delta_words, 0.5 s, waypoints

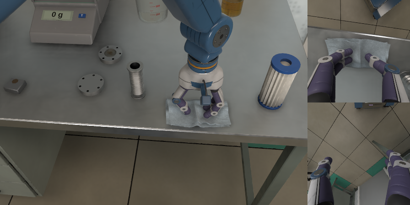R 438 473 106, 0 100 0, -63 0 78, 126, tips 0 -75 146, 12 74 147, -12 74 147. L 84 548 432, 1 100 0, -100 1 3, 29, tips 0 24 146, 12 -22 147, -12 -23 147. Camera 565, -3 77 64, 100 4 0

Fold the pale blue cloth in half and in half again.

R right 1 away 1 tipaway 0 L left 1 down 3 tipaway 0 close 18t500490500i500509500m500508500
